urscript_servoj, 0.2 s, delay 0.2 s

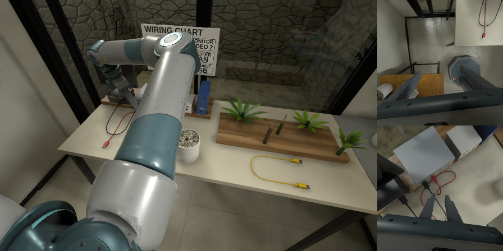R joints 104 9 -106 81 -87 86 -60, 685 -31 903, 17 -20 -97, -77 -64 0, 31. L joints -5 128 20 124 129 -79 39, 403 382 1086, 0 0 -100, 0 -100 0, 128. Torso joints 605. Base. Camera 46 -344 1397, 72 7 -69, 9 -100 0
servoj([1.8127, 0.1621, -1.8569, 1.4207, -1.5269, 1.5010, -1.0407]) # right
rq_move(194) # right
servoj([-0.0804, 2.2330, 0.3476, 2.1668, 2.2456, -1.3837, 0.6788]) # left
rq_move(0) # left
set_torso([0.605])
set_base([0.000, 0.000, 0.0000])

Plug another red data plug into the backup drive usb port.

servoj([1.8040, 0.0727, -1.8654, 1.3405, -1.4063, 1.6148, -0.4686]) # right
